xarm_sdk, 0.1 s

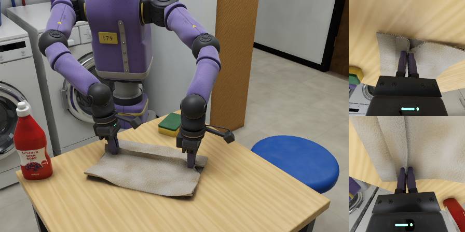R 406 68 22, 2 17 -98, 99 -14 0, 4. L 438 296 22, -1 -1 -100, 99 -14 0, 5. Camera 1234 355 638, -86 -11 -50, -13 99 0
right.set_servo_cartesian([405.6, 67.8, 22.1, -179.8, -10.0, 82.2])
right.set_gripper_position(54)
left.set_servo_cartesian([437.9, 295.8, 21.7, -179.8, 0.4, 82.0])
left.set_gripper_position(62)

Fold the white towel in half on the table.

right.set_servo_cartesian([400.8, 67.0, 18.1, -180.2, -10.0, 82.2])
right.set_gripper_position(240)
left.set_servo_cartesian([433.3, 297.1, 17.1, -179.7, 0.2, 82.0])
left.set_gripper_position(249)
